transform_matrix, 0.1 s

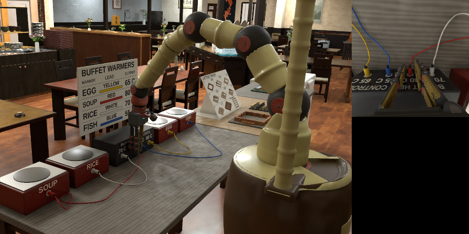R 716 -116 62, 4 0 -100, -7 100 0, 27. Base. Camera -246 1110 674, 51 -81 -28, -84 -54 4
matrix: -0.997 -0.072 0.041 0.716 -0.072 0.997 0.004 -0.116 -0.041 0.001 -0.999 0.062; gripper: 0.027
base: 0.000 0.000 0.000

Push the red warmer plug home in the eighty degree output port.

matrix: -0.997 -0.072 0.035 0.712 -0.072 0.997 0.006 -0.115 -0.035 0.003 -0.999 0.080
